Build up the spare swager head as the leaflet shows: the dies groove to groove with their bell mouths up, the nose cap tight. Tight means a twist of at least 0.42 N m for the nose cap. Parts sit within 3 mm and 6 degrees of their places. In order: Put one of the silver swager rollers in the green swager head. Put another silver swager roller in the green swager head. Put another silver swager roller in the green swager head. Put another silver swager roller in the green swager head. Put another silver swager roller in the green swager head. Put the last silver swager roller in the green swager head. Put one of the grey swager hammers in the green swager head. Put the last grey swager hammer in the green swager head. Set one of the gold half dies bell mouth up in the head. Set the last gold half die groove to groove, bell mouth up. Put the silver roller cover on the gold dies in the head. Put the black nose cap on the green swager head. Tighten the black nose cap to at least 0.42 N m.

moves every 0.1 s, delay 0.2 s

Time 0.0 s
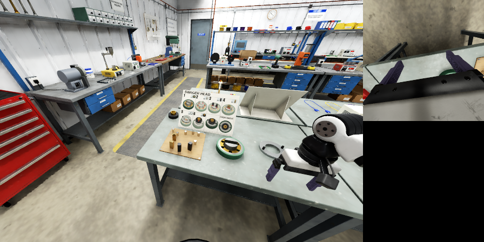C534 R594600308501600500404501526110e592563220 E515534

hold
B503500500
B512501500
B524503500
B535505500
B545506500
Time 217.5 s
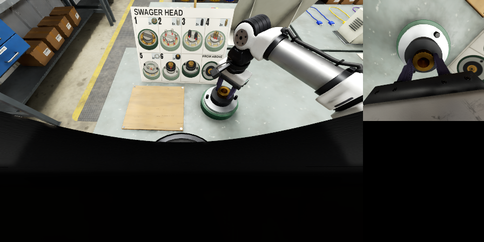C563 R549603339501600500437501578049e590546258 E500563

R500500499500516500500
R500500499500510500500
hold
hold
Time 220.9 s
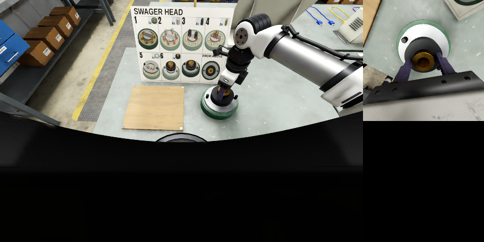C563 R548603338500600499561501579063e588541258 E500563

hold
hold
R500500500500498500500
R500500500500491500500
R500500500500481500500
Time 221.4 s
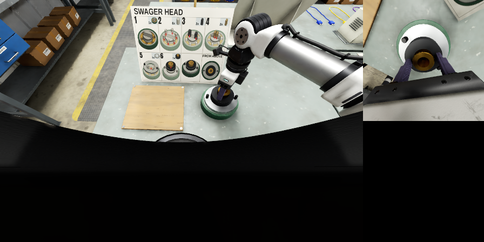C563 R548603338500600499561501579063e588541258 E500563

R500500500500467500500e505512501
R500500500500454500500
R500500500500448500500e506518503
R500500500500447500500
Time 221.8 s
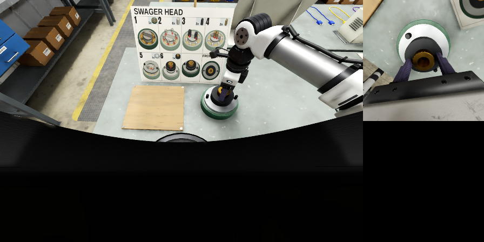C563 R549603338500600499536501593063e589545258 E500563

R500500500500448500500
R500500500500448500500e503517505
R500500500500447500500
R500500500500447500500e502515505
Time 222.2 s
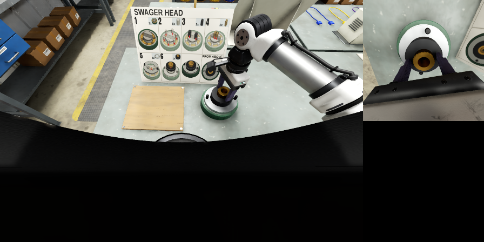C563 R549603339500600499459501591063e592554260 E500563

R500500500500448500500e500503502
R500500500500448499500e499496501
R500500500500447499500e500503502
R500500500500447500500e500501501
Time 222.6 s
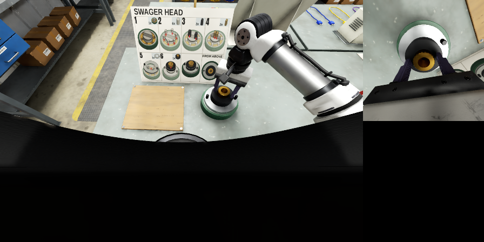C563 R549603339501600500407500536063e592559261 E500563

R500500500500447500500e500497500
R500500500500447500500
R500501500500448500500e500501501
R500501501500448500500e499494499
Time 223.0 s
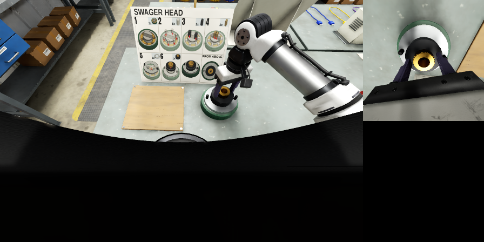C563 R548603339501600501409501458063e593559261 E500563

R500500500500447499500
R500500500500447500500e500501500
R500500500500447500500e499495498
R500499499500448500500e500501500
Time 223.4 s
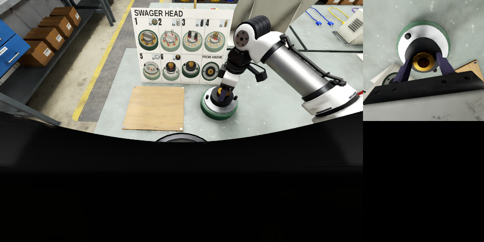C563 R548604339500600501466501406063e593561262 E500563

R500500500500448500500e499497499
R500501500500447500500e499497499
R500500500500447500500e501506501
R500499500501449500500e500498499
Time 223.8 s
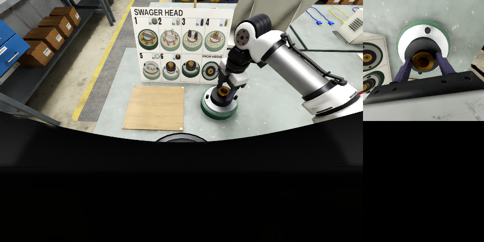C563 R547603339499600501543501410063e592559261 E500563

R500500500500456500500e500494498
R500500499500466500500
R500500500500481500500
hold
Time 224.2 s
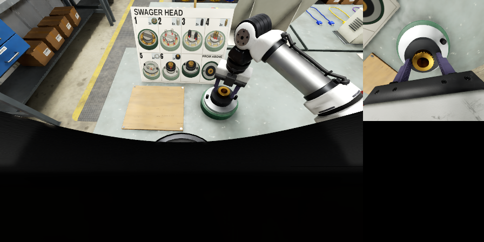C563 R548603338499600500593501462063e592558261 E500563

R500500500
hold
R500500500500500500500
R500500500
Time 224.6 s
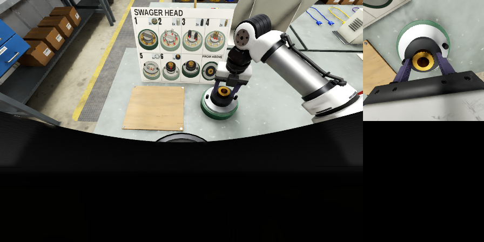C563 R548603338499600500598501478063e593560262 E500563

R500500500500500500460
R500500500500500500460
R500500500500500500460
hold
R500500500500500500460
R501500500500500500490
R501500500500500500490
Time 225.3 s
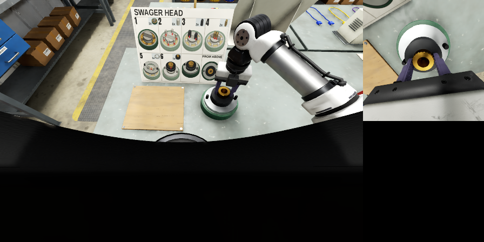C563 R548603338499600500598501479049e593560262 E500563

R501500500500500500490
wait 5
R501500500500508500500
R501500500500515500500e499493498
R501500500500517500500
R501500500500518500500
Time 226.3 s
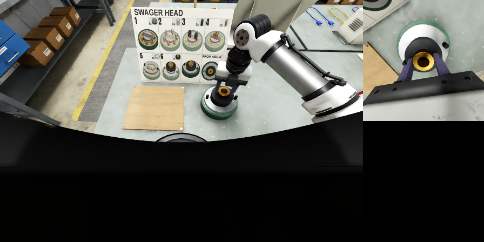C563 R547603338499600500596501471049e593560262 E500563

R501500500500518500500
R501500500500518500500e498493497
R501500500500518500500
R501500500500517500500
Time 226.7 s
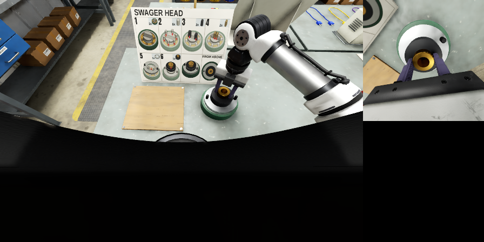C563 R547603338499600500585501448049e592558261 E500563

R501500500500510500500
R501500500500504500500
hold
hold
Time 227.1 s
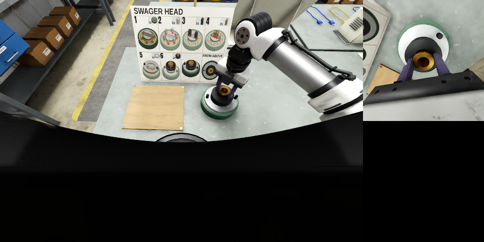C563 R547602339499600501574501433049e592554260 E500563

R501500500500508500500
R501500500500515500500e499493498
R501500500500517500500
R501500500500518500500
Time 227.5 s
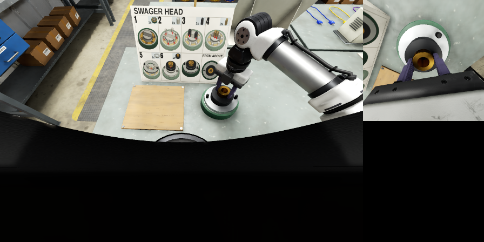C563 R547602339499600501569501427049e592554260 E500563

R501500500500518500500
R501500500500518500500e498492497
R501500500500518500500
R501500500500517500500
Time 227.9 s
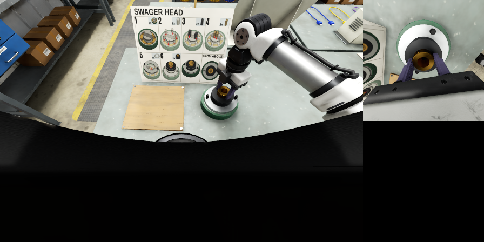C563 R547603339499600501548501412049e591552260 E500563

R501500500500511500500
hold
hold
R501500500500507500500
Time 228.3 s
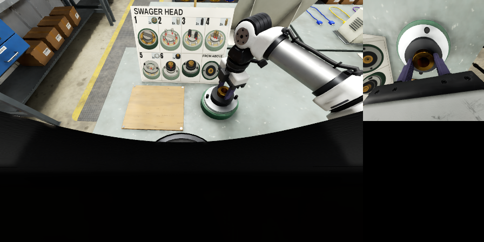C563 R547603339499600501530501405049e591549259 E500563

R501501500500515500500e498492498
R501501500500518500500
R501501500500518500500
R501501499500518500500
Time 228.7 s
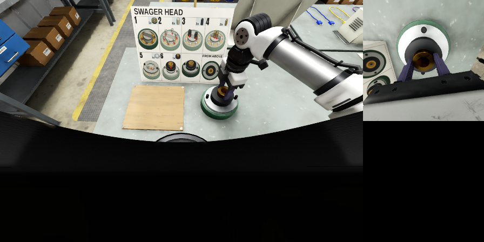C563 R547603339500600501517501401049e590548259 E500563

R501501499500518500500e498492498
R501501499500518500500
R501501499500516500500
R501501499500510500500
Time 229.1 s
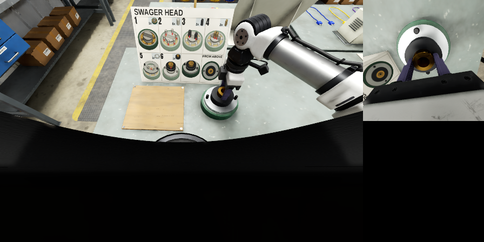C563 R547603339500600501491501400049e589546258 E500563

R501501499500504500500
hold
hold
R501501499500508500500
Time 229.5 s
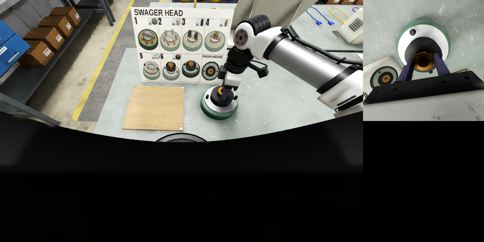C563 R547603339500600501479501402049e589544258 E500563

R501501499500515500500e500502499
R501501499500518500500e502509500
R501501499500518500500
R501501499500518500500
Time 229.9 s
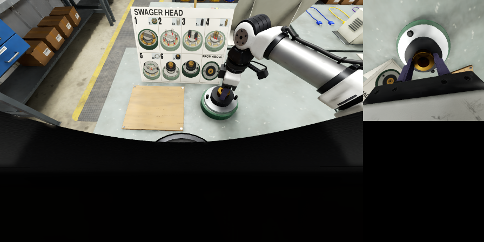C563 R548603339500600501465501406049e589544258 E500563

R501501499500518500500
R501501499500518500500
R501501499500516500500
R501501499500510500500
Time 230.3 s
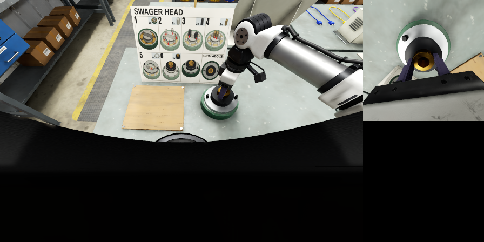C563 R548603340500600501442501418049e589544258 E500563

hold
hold
R501501499500508500500e502504500
R501501499500515500500e504510501
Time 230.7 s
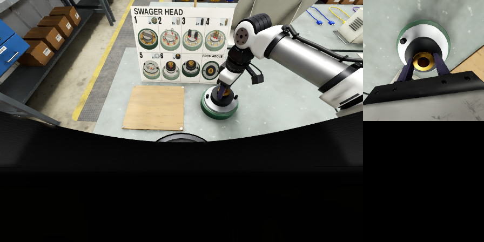C563 R548603340501600501433501426049e589543258 E500563

R501501499500518500500
R501502499500518500500
R501502499500518500500
R501502499500518500500
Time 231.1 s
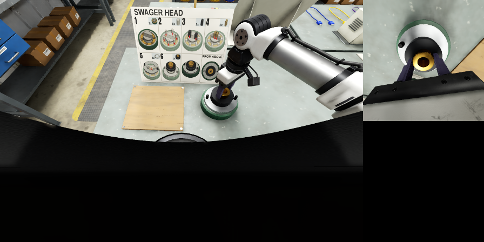C563 R548603340501600501419501441049e589546258 E500563

R501502499500518500500
R501502499500517500500e500501500
R501502499500510500500
R500502499500504500500
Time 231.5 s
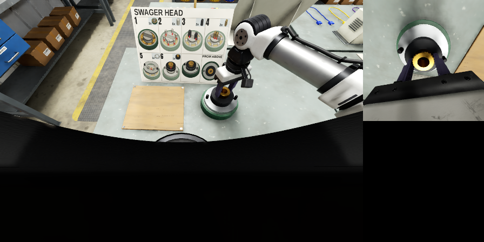C563 R548603340501600501407501464049e589544258 E500563

hold
hold
R500502499500508500500
R500502499500516500500
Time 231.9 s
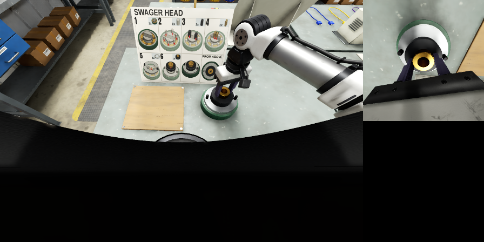C563 R548603340501600501405501470049e589544258 E500563

R500502499500519500500e502509501
R500502499500519500500e504513502
R500502499500519500500
R500502499500518500500
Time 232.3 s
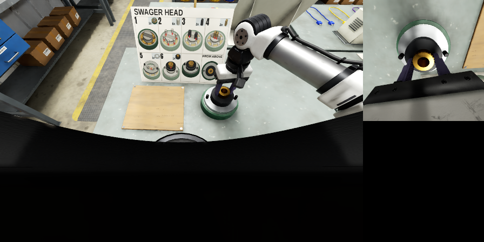C563 R548603340501600501400501492049e589544258 E500563

R500502499500511500500
R500502499500504500500
hold
hold
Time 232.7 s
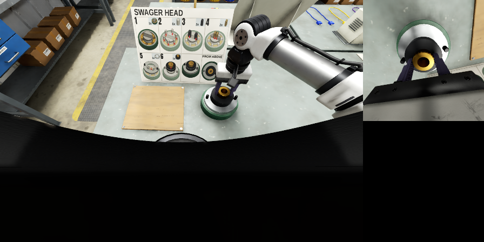C563 R548603340501600500401501512049e589545258 E500563

R500501499500508500500
R500501499500516500500
R500501499500519500500
R500501499500520500500e502507501
R500501499500520500500
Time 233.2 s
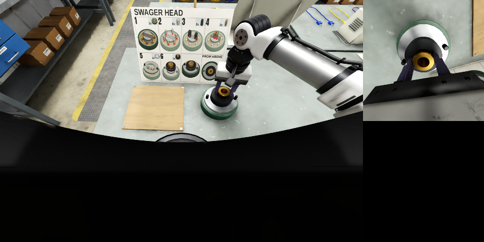C563 R549603339501600500403501523049e589544258 E500563

R500501499500518500500
R500501499500511500500
hold
hold
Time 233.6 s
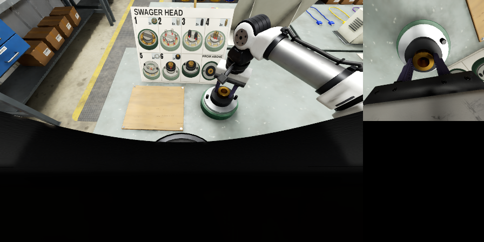C563 R549603339501600500413501549049e589545258 E500563

R500501499500508500500
R500501499500516500500
R500501499500519500500
R500501499500519501500e501503500
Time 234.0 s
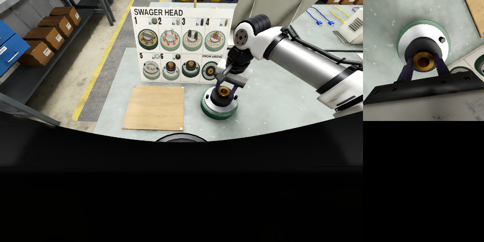C563 R549603339501600500417501556049e589544258 E500563

R500501499500520501500e503511501
R500501499500518501500
R499501499500511500500
hold
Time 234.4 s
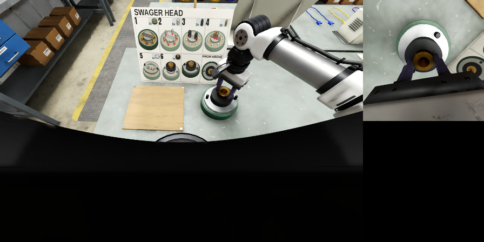C563 R549603339501600499436501577049e589545258 E500563

R499501500500501500500
hold
R500501499500502500500
R500501499500508500500
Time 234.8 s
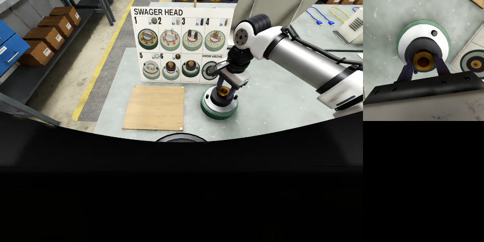C563 R549603339501600499444501583049e589545258 E500563

R500501499500515501500
R499501500500518501500
R499501500500519500500e501503500
R499501500500519500500e504511501
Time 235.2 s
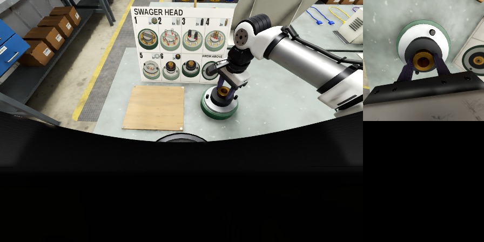C563 R549603339501600499454501589049e589544258 E500563

R499501500500518500500
R499501500500511500500
R499501500500504500500
hold
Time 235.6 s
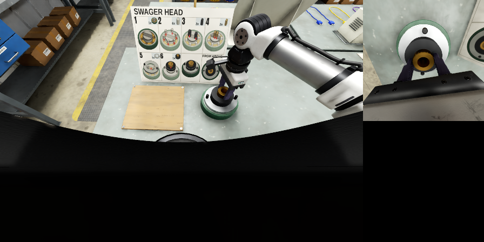C563 R549603339501600499480501598049e589546259 E500563

hold
R499501500500508500500
R499501500500516500500
R499501500500519500500
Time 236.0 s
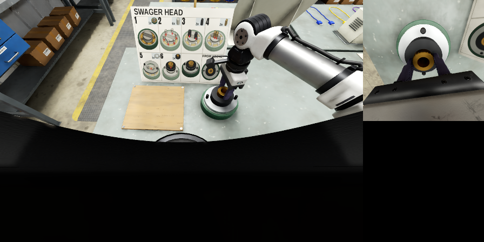C563 R549603339501600499483501599049e589545259 E500563

R499501500500519500500
R499501500500519500500e502506501
R499501500500518500500e504511502
R499501500500511500500
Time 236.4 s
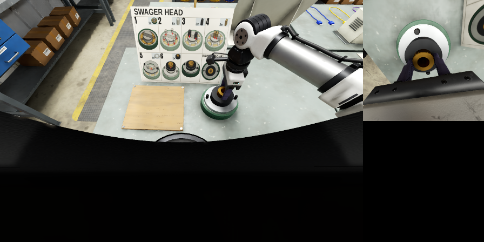C563 R549603338500600499509501600049e588543258 E500563

hold
hold
R499501500500508500500
R499501500500516500500
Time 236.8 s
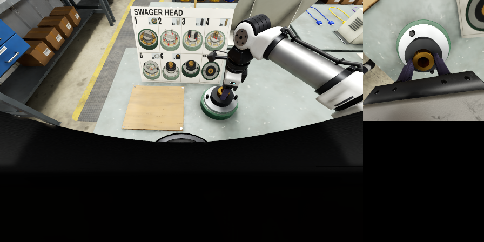C563 R549603338500600499526501597049e589546259 E500563

R499500500500519500500
R499500500500519500500
R499501500500519500500
R499501500500518500500
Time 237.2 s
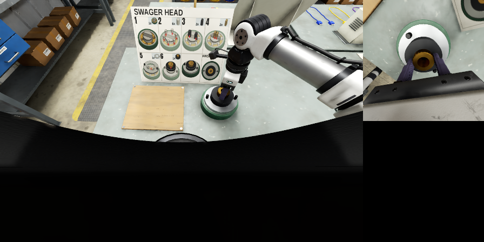C563 R548603338500600499543501590049e589544258 E500563

R500501500500511500500
hold
R499501500500501500500
Re499497499
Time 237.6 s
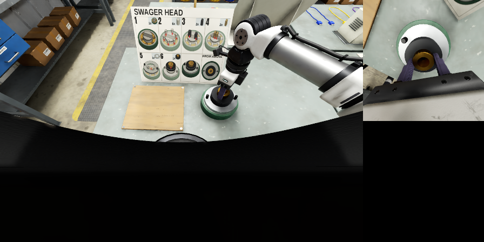C563 R548603338500600499563501578049e588542258 E500563

hold
hold
R500501500500500500514
R500501500500500500513
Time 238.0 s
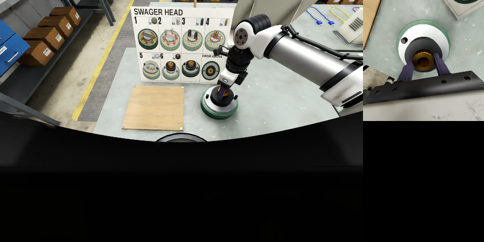C563 R548603338500600499564501577049e588541258 E500563

hold
hold
hold
hold
hold
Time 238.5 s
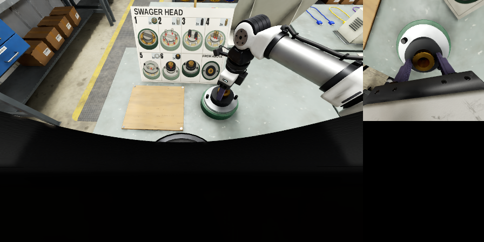C563 R548603338500600499564501577062e588541258 E500563

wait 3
R500500500500498500500
R500500500500491500500
R500500500500481500500
R500500500500467500500e505513501
R500500500500454500500
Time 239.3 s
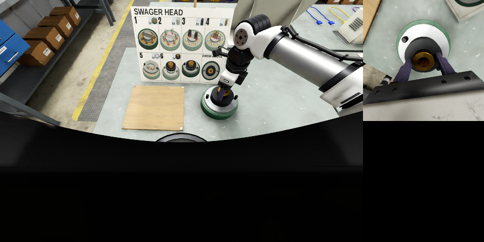C563 R548603338500600499556501583062e588542258 E500563

R500500501500449500500e506519503
R500500501500448500500
R500500500500447500500e505518504
R499500499500447500500
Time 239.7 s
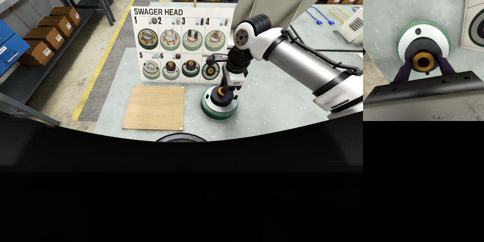C563 R549603339500600499492501600062e590549259 E500563

R500500500500447500500e503516504
R500501500500447500500
R500501500500448500500e502515505
R500500500500448500500e500498501
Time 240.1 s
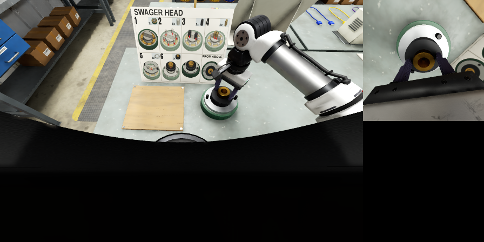C563 R549603339501600500423501564062e592557261 E500563

R500500500500447499500e499495500
R500500499500447499500
R500500500500447500500e499498500
R500500500500448500500e499493499
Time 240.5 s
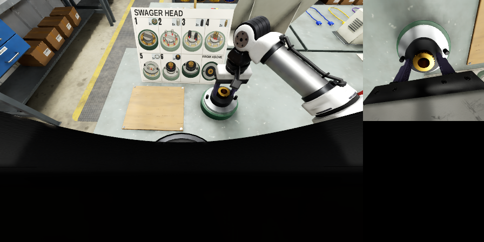C563 R548604339501600501401501490062e593559261 E500563

R500500500500448500500
R499500500500447500500e499499501
R500501500500447500500e499494499
R500499500500448499500
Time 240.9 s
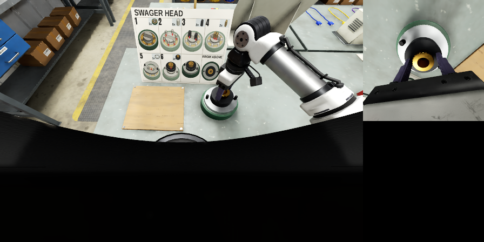C563 R548604339500600501429501429062e593562262 E500563

R500500501500447500500e500498500
R500501500500447500500e499496498
R501499499500448500500e500504500
R500499500500448500500e500498499
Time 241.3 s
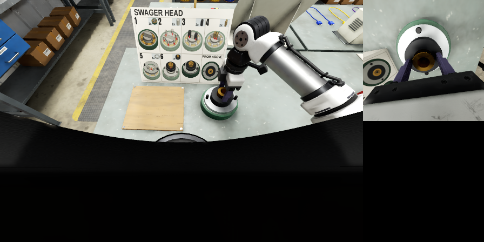C563 R547604339500600501511501401062e593560262 E500563

R500500500500447500500e500497499
R500500500500448500500
R500501500500456500500e500501500
R500501500500467500500e498489496
